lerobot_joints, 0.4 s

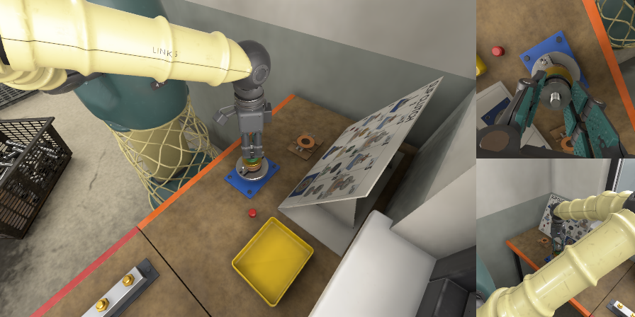R joints 127 23 57 117 -64 -62 32, 601 23 137, 1 0 -100, -72 69 0, 36. Torso joints 607. Base. Camera 874 -261 588, -47 40 -79, 71 70 -7
{"j1.pos": 127.1, "j2.pos": 22.7, "j3.pos": 57.3, "j4.pos": 116.9, "j5.pos": -64.3, "j6.pos": -62.3, "j7.pos": 31.8, "grip.pos": 32, "t1.pos": 607.2, "forward.pos": 0.0, "left.pos": 0.0, "turn_left.pos": 0.0}

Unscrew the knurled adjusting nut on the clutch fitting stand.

{"j1.pos": 124.1, "j2.pos": 24.4, "j3.pos": 60.8, "j4.pos": 116.9, "j5.pos": -66.7, "j6.pos": -65.4, "j7.pos": -3.7, "grip.pos": 0, "t1.pos": 607.4, "forward.pos": 0.0, "left.pos": 0.0, "turn_left.pos": 0.0}
